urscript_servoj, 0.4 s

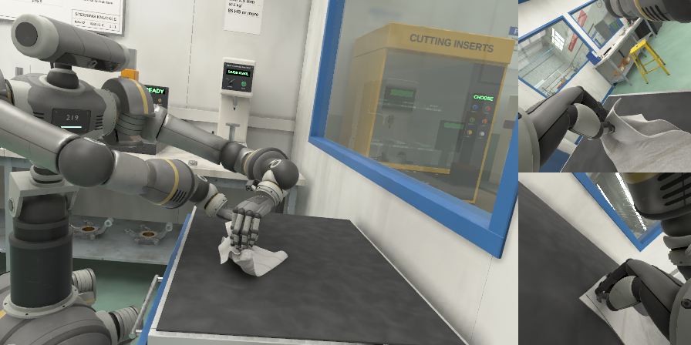R joints 98 -18 -108 80 -164 70 -83, 566 308 17, 38 18 -91, 82 40 42, 0, tips 12 36 103, 19 42 105, 4 42 104, -10 41 103, -23 43 92. L joints 79 51 -59 86 119 -64 -63, 646 166 80, 5 -32 -95, -13 94 -33, 0, tips 12 -30 105, 18 -41 105, 4 -42 107, -11 -40 103, -23 -40 91. Torso joints 191. Camera 1139 -380 383, -63 75 -20, 75 65 12
servoj([1.7129, -0.3086, -1.8889, 1.3965, -2.8658, 1.2156, -1.4420]) # right
rq_move(255) # right
set_thumb([0.012, 0.036, 0.103]) # right
set_index([0.019, 0.042, 0.105]) # right
set_middle([0.004, 0.042, 0.104]) # right
set_ring([-0.010, 0.041, 0.103]) # right
set_little([-0.023, 0.043, 0.092]) # right
servoj([1.3866, 0.8939, -1.0214, 1.5044, 2.0723, -1.1108, -1.0954]) # left
rq_move(255) # left
set_thumb([0.012, -0.030, 0.105]) # left
set_index([0.018, -0.041, 0.105]) # left
set_middle([0.004, -0.042, 0.107]) # left
set_ring([-0.011, -0.040, 0.103]) # left
set_little([-0.023, -0.040, 0.091]) # left
set_torso([0.191])

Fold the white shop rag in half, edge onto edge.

servoj([1.7113, -0.3100, -1.8907, 1.3942, -2.8672, 1.2149, -1.4411]) # right
rq_move(254) # right
set_thumb([0.018, 0.068, 0.084]) # right
set_index([0.015, 0.021, 0.094]) # right
set_middle([0.005, 0.033, 0.099]) # right
set_ring([-0.010, 0.038, 0.102]) # right
set_little([-0.023, 0.040, 0.092]) # right
servoj([1.3754, 0.9053, -1.0097, 1.5067, 2.0853, -1.1066, -1.1036]) # left
set_thumb([0.018, -0.069, 0.083]) # left
set_index([0.014, -0.020, 0.093]) # left
set_middle([0.005, -0.029, 0.099]) # left
set_ring([-0.011, -0.039, 0.103]) # left
